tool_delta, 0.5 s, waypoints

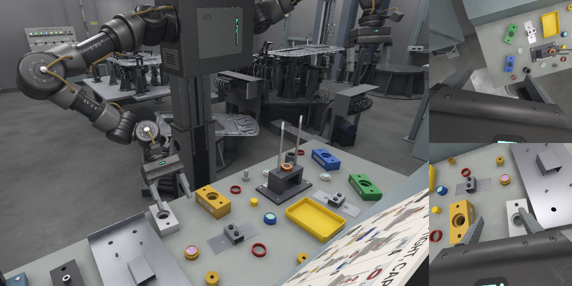R -121 464 574, 40 70 -59, -83 1 -56, 76. L 499 167 865, 4 97 -26, -99 0 -14, 110. Base. Camera 528, -1 45 89, 100 2 0

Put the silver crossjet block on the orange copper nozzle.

R471533488493500506486 L500500500
